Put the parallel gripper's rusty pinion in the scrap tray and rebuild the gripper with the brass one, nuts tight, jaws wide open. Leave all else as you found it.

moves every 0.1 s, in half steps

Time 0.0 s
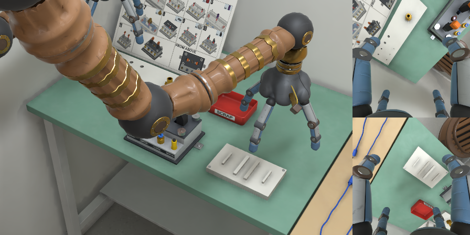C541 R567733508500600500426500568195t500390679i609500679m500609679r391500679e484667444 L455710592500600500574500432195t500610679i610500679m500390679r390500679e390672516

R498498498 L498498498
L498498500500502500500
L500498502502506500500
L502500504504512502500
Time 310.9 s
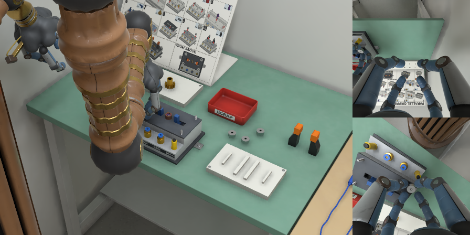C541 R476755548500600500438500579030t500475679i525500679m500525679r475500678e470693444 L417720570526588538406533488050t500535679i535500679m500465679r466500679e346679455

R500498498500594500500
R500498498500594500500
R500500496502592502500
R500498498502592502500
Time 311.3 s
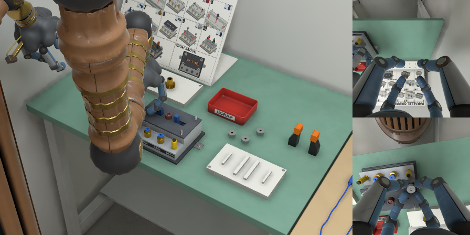C541 R476755548500600500505500600030t500475679i525500679m500525679r475500678e469693444 L417720570526588538406533488050t500535679i535500679m500465679r466500679e346679455

R500498498500592500500
R500498498500592500500
R500500496500592500500
R500498496500594500500
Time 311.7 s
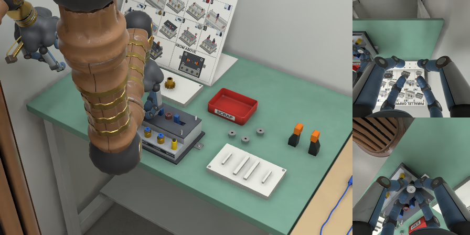C541 R476755548500600500569500572030t500475679i525500679m500525679r475500678e469693444 L417720570526588538406533488050t500535679i535500679m500465679r466500679e346679455

R500498496502594500500
R500500496502592500500
R498500496500592500500
R498498498500592500500
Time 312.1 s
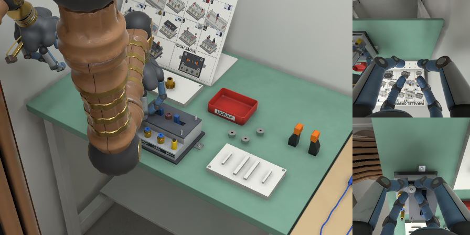C541 R476755548500600500600500509030t500475679i525500679m500525679r475500678e469693444 L417720570526588538406533488050t500535679i535500679m500465679r466500679e346679455

R500498500502592500500
R500498498502592500500
R500498498500594500500
R500500498500594500500
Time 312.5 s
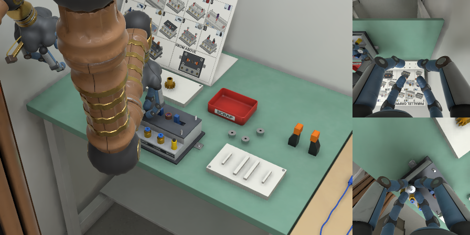C541 R476755548501600500586500449030t500475679i525500679m500525679r475500678e468693444 L417720570526588538406533488050t500535679i535500679m500465679r466500679e346679455

R500500498502592500500
R500498496502592500500
R500498496500584500500
R498500498500568500500
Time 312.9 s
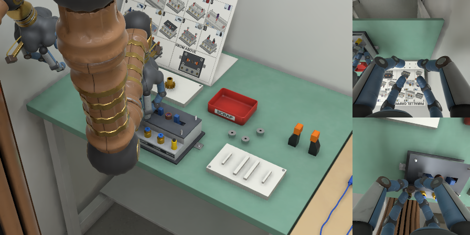C541 R476755548501600500534500406030t500475679i525500679m500525679r475500678e468693444 L417720570526588538406533488050t500535679i535500679m500465679r466500679e346679455

R498498498500546500500e492500501
R500498498500520500500
hold
hold
hold
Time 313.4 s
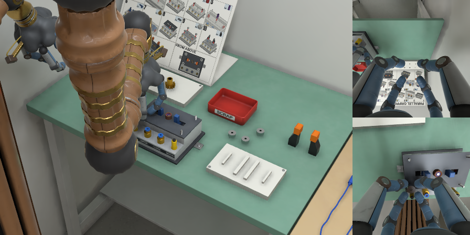C541 R476755548501600500514500401030t500475679i525500679m500525679r475500678e467693444 L417720570526588538406533488050t500535679i535500679m500465679r466500679e346679455

R500502498t500505500i495500500m500496500r504500500
R500506498
Rt500505500i494500500m500496500r504500500
R498500496t500504500i496500500m500495500r505500500
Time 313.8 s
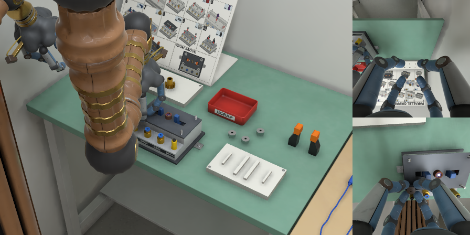C541 R476756548501600500514500401023t500480679i521500679m500522679r478500679e467693445 L417720570526588538406533488050t500535679i535500679m500465679r466500679e346679455

R498500496t500501499i498500498m500498499r501500499
Rt500505497i492500495m500493496r507500496
Rt500510494i486500491m500487492r513500492
R500498498500496500500t500512494i484500491m500485492r515500492
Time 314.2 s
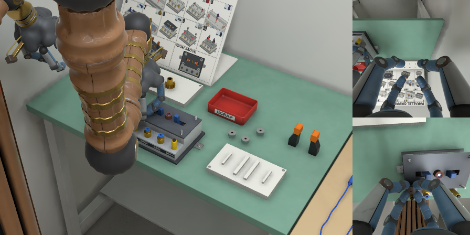C541 R476756548501600500514500401019t500480678i519500678m500519678r481500677e467693444 L417720570526588538406533488050t500535679i535500679m500465679r466500679e346679455

R500498498500478500500t500511494m500486492
R500498496500456500500
R500496496500434500500
R500496496500416500500
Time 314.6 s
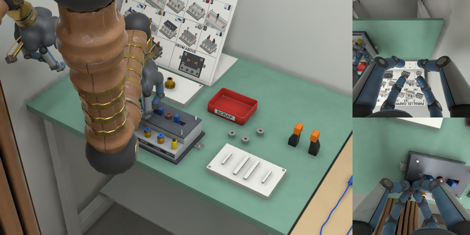C541 R476756548501600500544500410018t500481678i518500677m500519677r481500677e467693444 L417720570526588538406533488050t500535679i535500679m500465679r466500679e346679455

R500498496500408500500
R500498496500406500500
R500496496500406500500
R500496496500408500500
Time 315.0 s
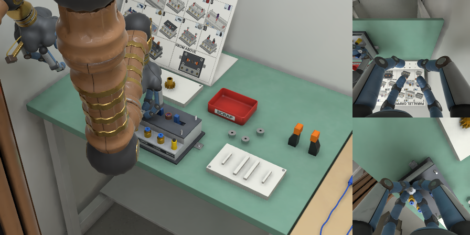C541 R476756548501600501588500453018t500481678i518500677m500519677r481500677e468693444 L417720570527588538406533488050t500535679i535500679m500465679r466500679e346679455

R500498496500408500500
R500498496500406500500
R500496496500406500500
R500496496500408500500
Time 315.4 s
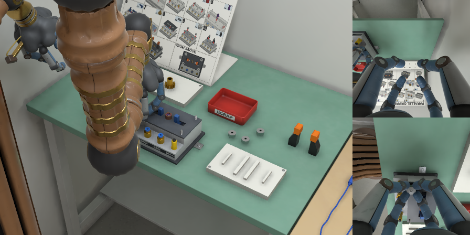C541 R476756548500600501595500531018t500481678i518500678m500519677r481500677e468693444 L417720570527588538406533488050t500535679i535500679m500465679r466500679e346679455

R500498496500408500500
R500498496500406500500
R500498496500406500500t500511494i486498492
R500498498500408500500
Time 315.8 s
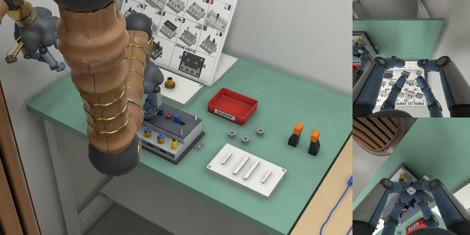C541 R476756548500600501559500581018t500481678i518500678m500520678r481500677e469693444 L417720570527588538406533488050t500535679i535500679m500465679r466500679e346679455

R500496498500408498500
R500496498500408498500
R500498498500408500500
R502498498500406500500
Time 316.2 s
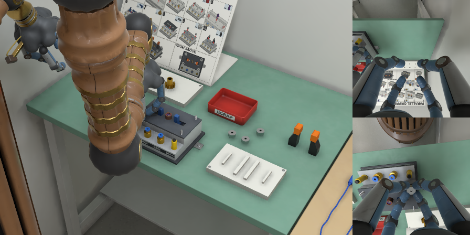C541 R476756548500600500492500600018t500481678i518500677m500519677r481500677e469693444 L417720570526588538406533488050t500535679i535500679m500465679r466500679e346679455

R500496498500406500500
R500496498500408500500
R500498498500408498500
R500496498500406498500
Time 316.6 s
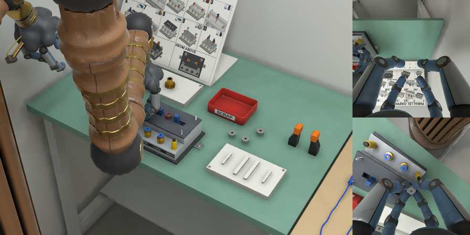C541 R476756548500600500423500563018t500481678i518500677m500519677r481500677e470693444 L417720570526588538406533488050t500535679i535500679m500465679r466500679e346679455

R500496498500406500500
R500498498500408500500i486499493r513498493
R500498498500408500500
R500496498500408500500
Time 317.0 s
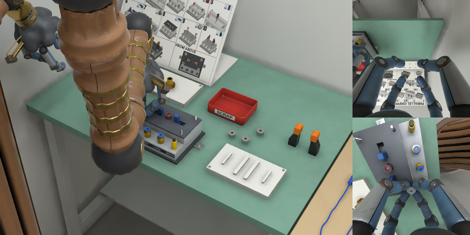C541 R476756548500600500400500506018t500481678i518500678m500519677r481500677e470693444 L417720570526588538406533488050t500535679i535500679m500465679r466500679e346679455

R500498498500406500500
R500498498500406500500
R500496498500408500500
R500498498500408500500
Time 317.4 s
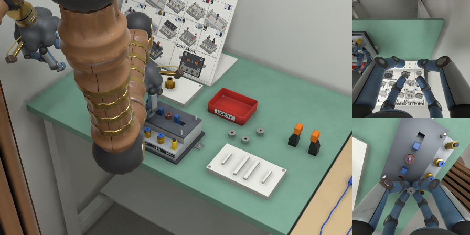C541 R476756548500600499427500432018t500481678i518500678m500519677r481500677e471693445 L417720570526588538406533488050t500535679i535500679m500465679r466500679e346679455

R500498498502412500500
R498498498502428500500
R498498498500450500500
R498498498500474500500
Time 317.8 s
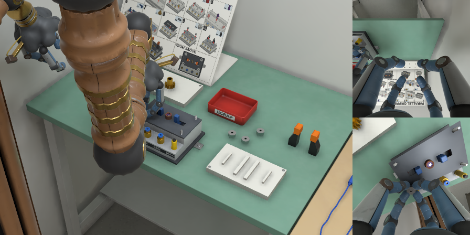C541 R476756548501600500469500405018t500481678i518500678m500519677r481499677e471693444 L417720570526588538406533488050t500535679i535500679m500465679r466500679e346679455

Rr513500492
hold
hold
Rt500508496i491498495m500490495r509500496
Rt500502499i498500499m500498499r502500499
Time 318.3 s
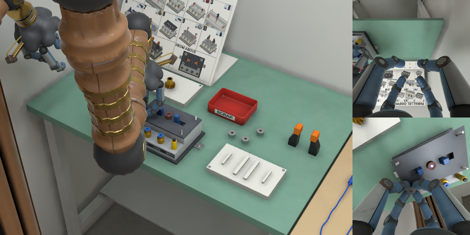C541 R476756548501600500476500403019t500481678i518500678m500519677r481500677e471693444 L417720570526588538406533488050t500535679i535500679m500465679r466500679e346679455

Rt500499500i501500500m500501500r499500500
Rt500499500i501500500m500501500r499500500
Rt500498500i502500500m500502500r498500500
Rt500498500m500502500r498500500
Ri502500500m500502500r498500500
Rm500501500r499500500
hold
Rt500498500i502500500m500501500r499500500
Ri502500500r498500501
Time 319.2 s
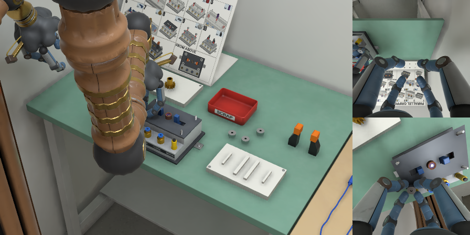C541 R476756548501600500476500403027t500476679i523500678m500523678r477500678e471693444 L417720570526588538406533488050t500535679i535500679m500465679r466500679e346679455

R500496496t500498500i502500500m500502501
R500494496
hold
R500496498500506500500i501500500
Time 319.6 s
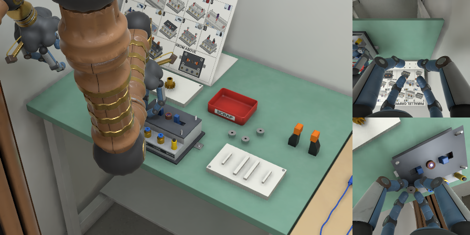C541 R476755548501600500475500403030t500475679i524500678m500525679r476500678e471693444 L417720570526588538406533488050t500535679i535500679m500465679r466500679e346679455

R500496498500526500500r499500500
R500498498500550500500
R500498498500572500500
R500498498500586500500
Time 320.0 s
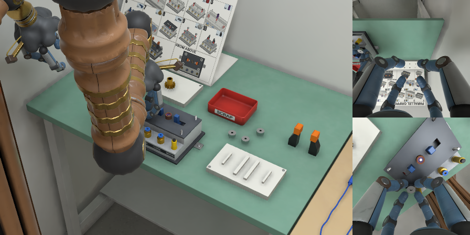C541 R476755548501600500443500418030t500475679i525500678m500525679r475500678e471693444 L417720570526588538406533488050t500535679i535500679m500465679r466500679e346679455

R500498498500592500500
R500498498500592500500
R500498498500592500500
R500498496500594500500
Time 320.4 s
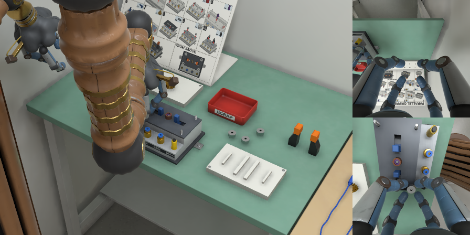C541 R476755548500600499401500483030t500475679i525500678m500525679r475500678e471693445 L417720570526588538406533488050t500535679i535500679m500465679r466500679e346679455

R498500498500594500500
R498500498500592500500
R500498498500592500500
R500498498500592500500
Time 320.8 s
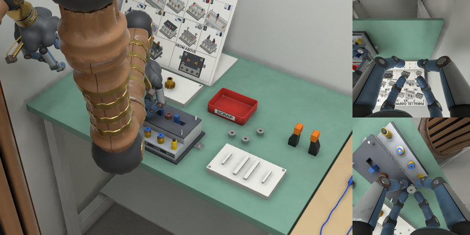C541 R476755548500600499415500552030t500475679i525500678m500525679r475500678e470693445 L417720570526588538406533488050t500535679i535500679m500465679r466500679e346679455

R500498498500592500500
R500498498502594500500e490500499
R500498498502594500500
R498500498500592500500
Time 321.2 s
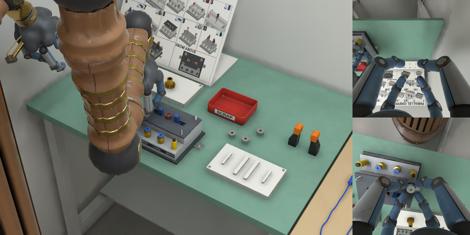C541 R476755548500600500470500595030t500475679i525500678m500525679r475500678e469693444 L417720570526588538406533488050t500535679i535500679m500465679r466500679e346679455

R502500498500592500500
R502498496500592500500
R500498496500592500500
R500500496500592500500
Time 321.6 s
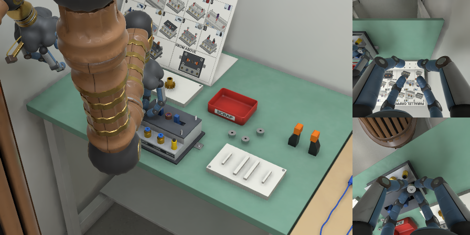C541 R476755548500600500539500592030t500475679i525500678m500525679r475500678e469693444 L417720570526588538406533488050t500535679i535500679m500465679r466500679e346679455

R500500498500594500500
R498498498502594500500
R498498498502592500500
R500498496502592500500
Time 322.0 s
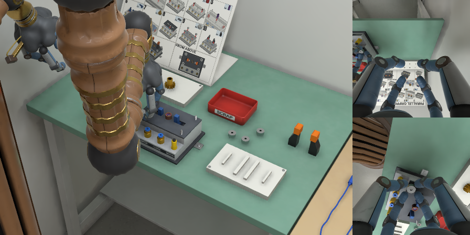C541 R476755548500600501590499543030t500475679i525500678m500525679r475500678e468693444 L417720570526588538406533488050t500535679i535500679m500465679r466500679e346679455

R500498496500592500500
R500498498500592500500
R500500498502592500500
R500500498502594500500
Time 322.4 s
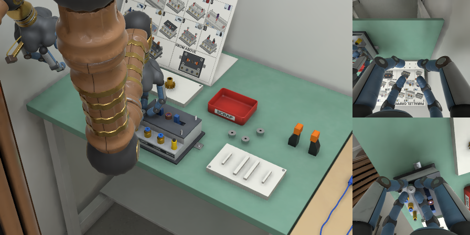C541 R476755548501600501597500474030t500475679i525500678m500525679r475500678e468693444 L417720570526588538406533488050t500535679i535500679m500465679r466500679e346679455

R500500498500594500500
R500498498500592500500
R498498496502592500500
R498498496502592500500
